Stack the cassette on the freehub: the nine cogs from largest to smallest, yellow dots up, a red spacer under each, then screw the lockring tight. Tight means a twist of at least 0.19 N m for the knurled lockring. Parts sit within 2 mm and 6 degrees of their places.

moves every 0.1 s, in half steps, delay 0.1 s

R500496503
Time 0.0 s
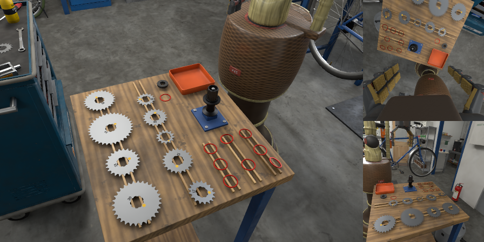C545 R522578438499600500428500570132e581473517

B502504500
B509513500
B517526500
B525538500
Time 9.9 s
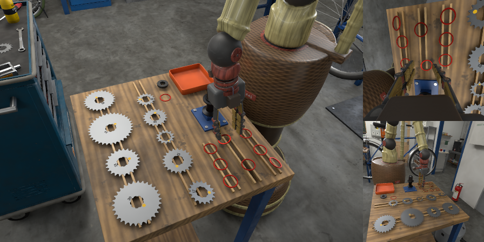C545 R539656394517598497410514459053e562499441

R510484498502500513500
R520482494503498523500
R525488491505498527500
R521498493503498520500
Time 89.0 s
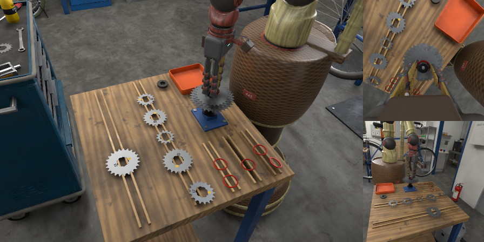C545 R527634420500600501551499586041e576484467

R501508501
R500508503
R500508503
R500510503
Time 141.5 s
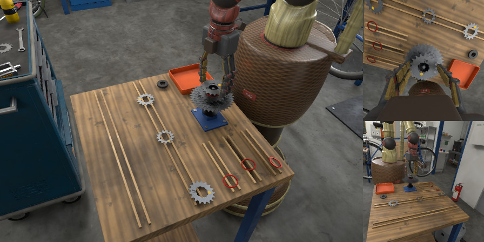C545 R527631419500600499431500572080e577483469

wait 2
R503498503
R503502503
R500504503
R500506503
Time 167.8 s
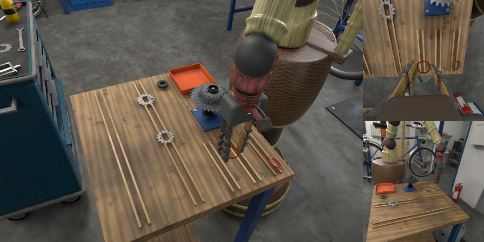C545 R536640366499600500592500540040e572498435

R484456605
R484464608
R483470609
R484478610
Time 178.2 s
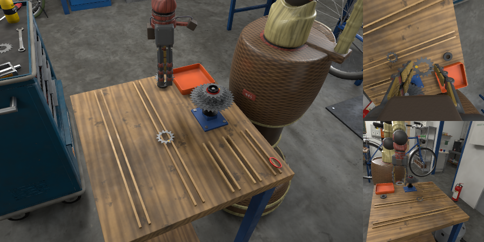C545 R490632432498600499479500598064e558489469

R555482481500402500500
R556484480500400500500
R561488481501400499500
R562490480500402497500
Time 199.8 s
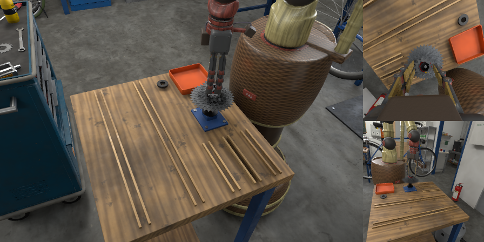C545 R526628418499600500495500600056e578483469

R504506507
hold
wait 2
R501496504
R503498506
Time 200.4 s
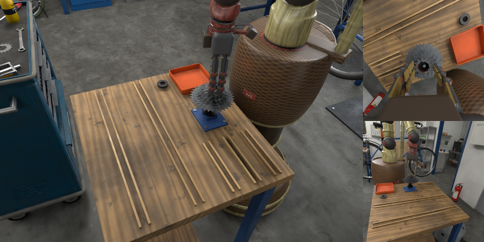C545 R527630419499600500493500600056e578483469

R503502506
R501504504
R500506503
R500506503
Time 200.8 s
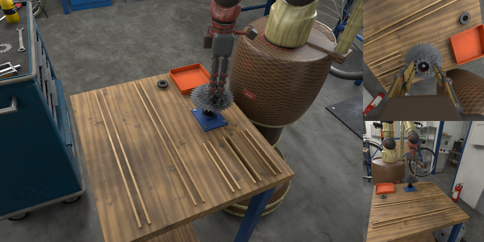C545 R528631419499600500493500600056e578483469

R500506503
R500506503
hold
hold
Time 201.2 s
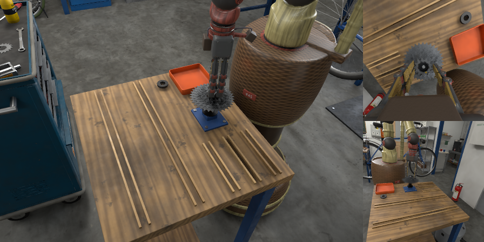C545 R528632419499600500493500600056e577484468

R500498503
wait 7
R500498503500500500514
R500498503500500500509
hold
hold
hold
hold
hold
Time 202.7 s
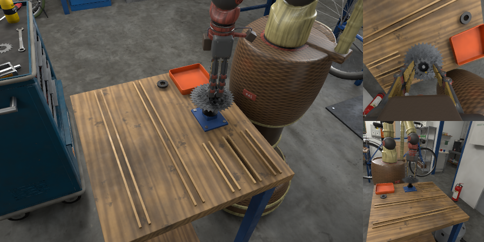C545 R528632419499600500493500600057e577484468

hold
R500496503
R500490503
R501480501
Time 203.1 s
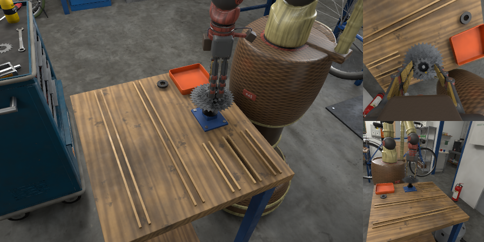C545 R528632419499600500493500600065e577484468

R492466511500498500500
R476452527500492500490
R454456550500488500500
R436472566500484500500
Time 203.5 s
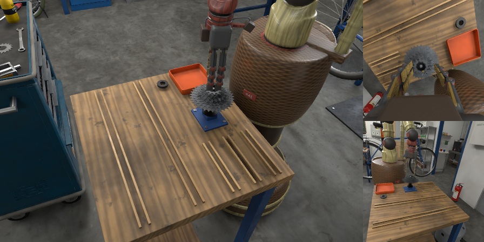C545 R525625422499600500489500599065e580482472

R426494576500480500500
R422510577501476501500
R424522577501476501500
R427530577501474501500
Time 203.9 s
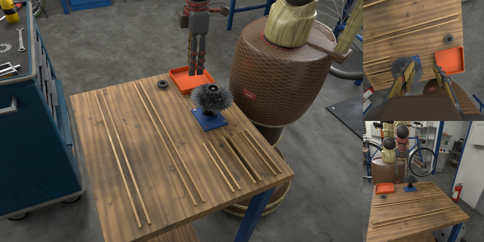C545 R510625437500600499475501597055e576482476

R430538574503474503500
R434546573503474503500
R437556567503476503500
R443566561501478501500
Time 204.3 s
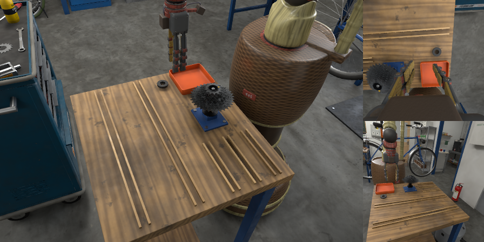C545 R495633451500600499458501591055e564486477

R455570549501480501500
R469570537501484501500
R480562523501488504500
R492552514501492504500
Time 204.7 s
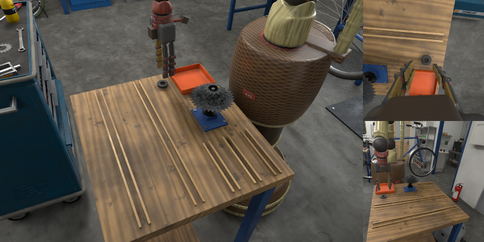C545 R486647461501600499447501585055e550494478

R496536507
R501524504501496501500
hold
R503502500
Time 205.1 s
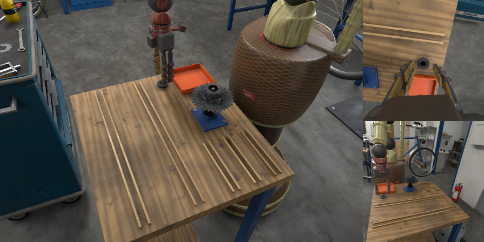C545 R485655462499600500444500583055e544499477

R503498500
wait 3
R504498499
R506496497
hold
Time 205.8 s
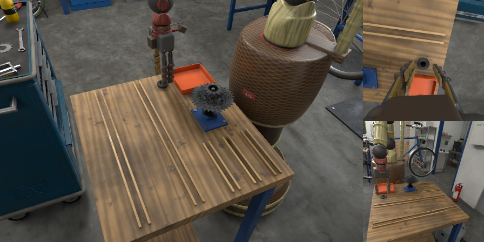C545 R485655462499600500444500583055e543499477

hold
R503498500
hold
R503500500
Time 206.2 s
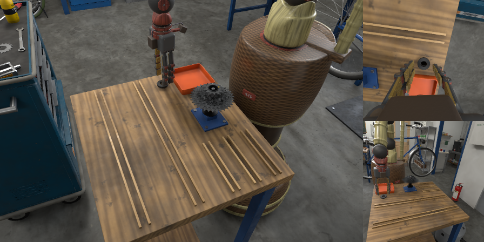C545 R486655462499600500444500583055e543499477

R500510500
R499522499
R500528500
R500522500500500500479
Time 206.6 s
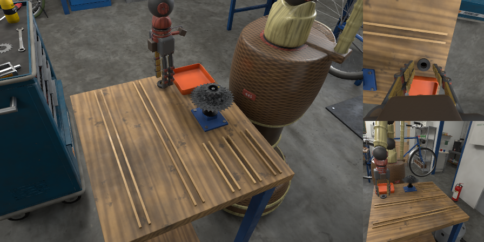C545 R485659462499600500444500583055e541501476

R503514500
R503506500
hold
hold
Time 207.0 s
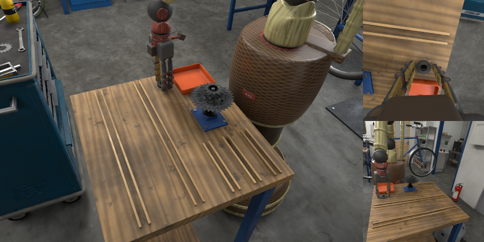C545 R485662462500600500444500583050e539503476

hold
hold
hold
hold
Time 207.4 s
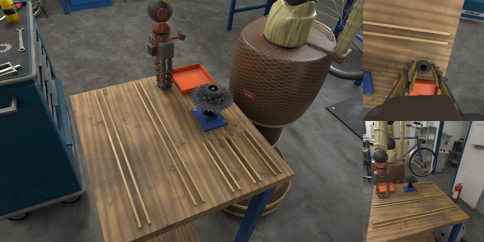C545 R485662462500600500444500583041e539503476

R503484500499500501490
R503468500499496501500
R507440496500480500500
R513420490501456499500
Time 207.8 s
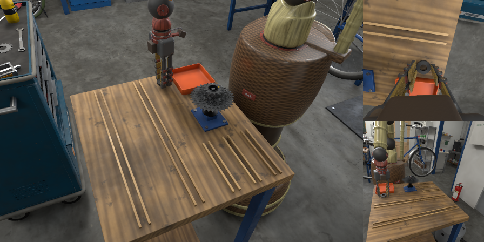C545 R485658462499600499442500582041e541501476

R520408480501430501500
R529414473500412500500
R536424466500404500500
R539436463501402499500
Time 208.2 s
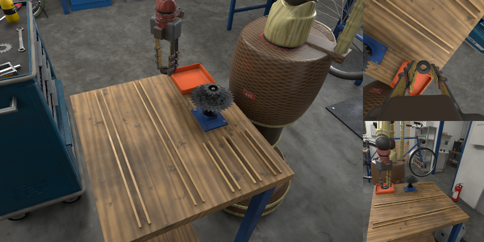C545 R490641457499600499410499543041e553492477

R542448460501400499500
R543454456500400497500
R546462456500402497500
R546466456499402499500
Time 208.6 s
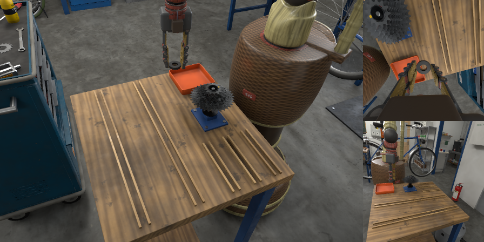C545 R498631449500600500403500475041e564486477

R546472456499402499500
R548474454499402499500
R549478453499402499500
R553482451499402499500
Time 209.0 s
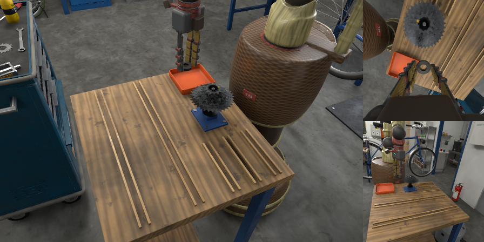C545 R507626440500600500442500419041e572483476

R556486448499402499500
R556488446499404499500
R556496446499412499500
R553502449499424499500
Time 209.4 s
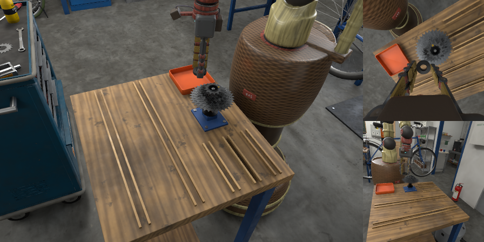C545 R518624429500600501507501400041e578481475

R545508457499440499500
R535510467499456499500
R522512480499472499500
R511510491499484499500
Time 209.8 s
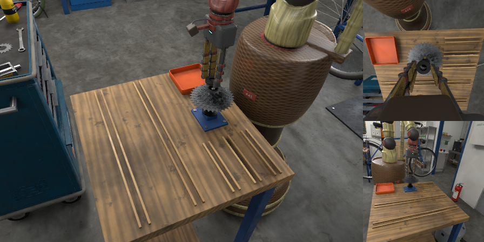C545 R527626420500600501545501411041e580482472

R504506499
hold
hold
hold
hold
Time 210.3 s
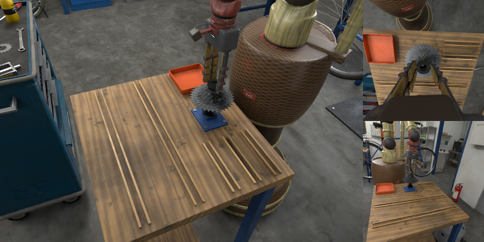C545 R528627419501600501549500413041e580482470

hold
R497496506
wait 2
R500498503
hold
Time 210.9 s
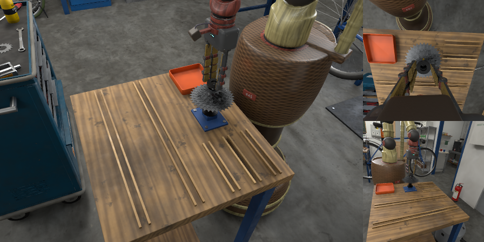C545 R527627420501600501548500413041e580482470

hold
R500502503
R500506503
R500510503
R500508503
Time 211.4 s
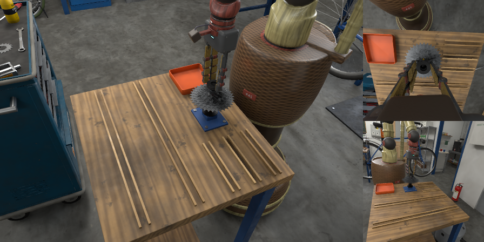C545 R527628420501600501548500413041e579482470

hold
hold
R500500503
R500496503
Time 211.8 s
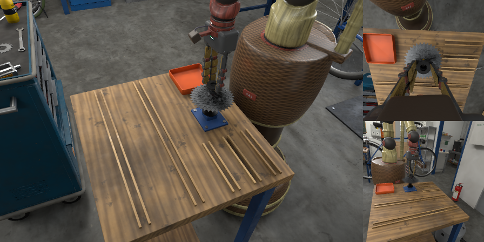C545 R527629420501600500548500413041e579483469

hold
R500496506
R501498504
R501502504
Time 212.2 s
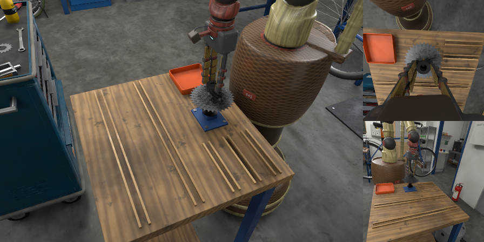C545 R527629420501600501548500413041e579483470

hold
hold
R500502503500534500500
R500502503500570500500
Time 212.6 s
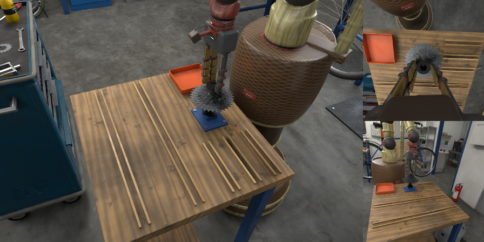C545 R527629420500600500547500412041e579483470

R501502504500588500500
R500500503500590500500
R500500503500590500500
R499500501500590500500
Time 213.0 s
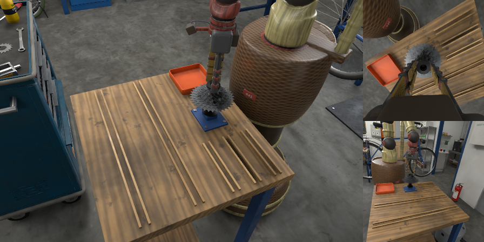C545 R527629420500600500489500401041e579483470

R499500501500588500500
R499500501500588500500
R499502501500576500500
R499502501499560501500
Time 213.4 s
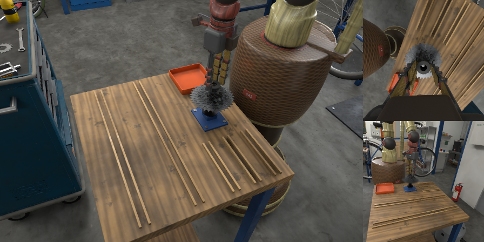C545 R528629419500600500433500425041e578483469

R499502504500534500500
hold
R500502503500502500500
hold
